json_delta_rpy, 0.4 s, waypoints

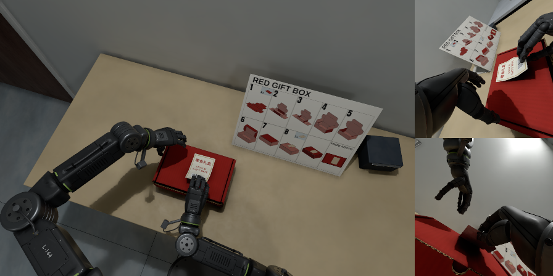R 444 131 118, 85 8 -52, 52 -8 85, 0, tips 13 35 104, 18 43 105, 3 44 105, -10 44 101, -23 40 92. L 524 228 143, 4 -8 -100, -56 82 -8, 69, tips 13 1 105, 18 -80 106, 4 -80 105, -11 -79 102, -23 -80 90. Base. Camera 220 43 1027, 38 8 -92, 21 -98 0

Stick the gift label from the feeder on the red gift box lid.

{"right": {"position": {"x": -1.2, "y": 0.1, "z": -5.9}, "rotation": {"roll": -0.3, "pitch": 0.0, "yaw": 0.3}, "thumb": {"thumb_x": 2.6, "thumb_y": 10.0, "thumb_z": -3.9}, "index": {"index_x": -1.6, "index_y": -6.1, "index_z": -2.8}, "middle": {"middle_x": 0.3, "middle_y": -3.7, "middle_z": -2.2}, "ring": {"ring_x": 0.0, "ring_y": -0.2, "ring_z": -0.1}}, "left": {"position": {"x": 0.2, "y": -33.2, "z": -7.9}, "rotation": {"roll": 0.0, "pitch": 0.0, "yaw": 0.4}, "grip": 0.70, "thumb": {"thumb_x": 0.1, "thumb_y": -6.5, "thumb_z": 0.0}, "index": {"index_x": 0.0, "index_y": 4.4, "index_z": 0.0}, "middle": {"middle_x": 0.0, "middle_y": 8.1, "middle_z": 0.0}, "ring": {"ring_x": 0.0, "ring_y": 9.5, "ring_z": 0.0}, "little": {"little_x": 0.0, "little_y": 5.5, "little_z": 1.6}}, "base": {"forward": 0.0, "left": -0.3, "turn_left": 0.0}}
